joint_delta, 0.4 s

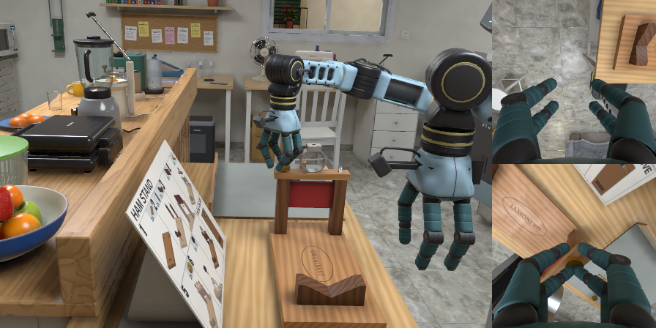R joints 104 9 -91 57 -79 98 -88, 559 -46 222, 0 0 -100, 73 -69 0, 9, tips 19 -13 131, 19 13 131, -19 7 128, -19 -7 128. L joints 128 82 -102 94 -82 115 -75, 400 468 281, 0 0 -100, 2 -100 0, 46, tips 19 31 131, 19 -31 131, -19 -31 131, -19 31 131. Torso joints 683. Base. Camera 646 1018 573, -1 -95 -32, -100 0 3

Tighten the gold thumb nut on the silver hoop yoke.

R501498501497501502500502t500500500i500501500m500509504r500490504 L501501501500500501499499t500500500i500500500m500500500
